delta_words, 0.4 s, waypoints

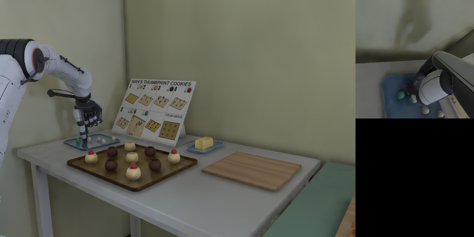R -419 315 1239, 0 100 0, -10 0 100, 1, tips 22 50 176, 23 83 178, 9 61 97, -14 57 86, -30 57 78. Base. Camera 343, 0 19 98, 100 1 0

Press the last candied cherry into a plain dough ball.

R right 10 up 37 near 6 close 1t501509497i502491497m500500494r499502494l500501496 B500500500
